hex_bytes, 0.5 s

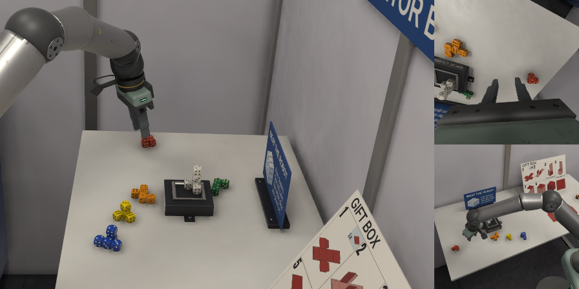R -125 739 1401, 20 98 9, -52 3 85, 36. Base. Camera 843, 4 48 88, 100 -9 0

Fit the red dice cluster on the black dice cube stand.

691BE99F77F979993DABB800800800
